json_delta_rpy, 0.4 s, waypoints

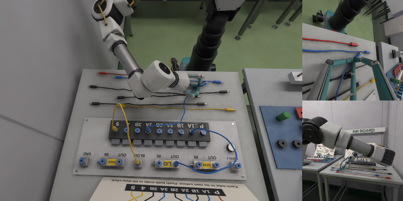R 392 -168 12, -26 65 -71, 56 70 44, 0, tips 0 -3 200, 3 4 200, -5 6 200. Base. Camera 762 -381 654, -43 0 -90, 3 100 -1

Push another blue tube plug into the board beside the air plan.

{"arm": {"position": {"x": 1.0, "y": -1.2, "z": 12.1}, "rotation": {"roll": -0.1, "pitch": -0.1, "yaw": 0.0}, "grip": 0.19, "thumb": {"thumb_x": 0.0, "thumb_y": 22.5, "thumb_z": -9.8}, "index": {"index_x": -25.0, "index_y": -16.0, "index_z": -14.4}, "middle": {"middle_x": 26.5, "middle_y": -18.9, "middle_z": -14.7}}, "base": {"forward": 0.1, "left": 0.0, "turn_left": 0.0}}
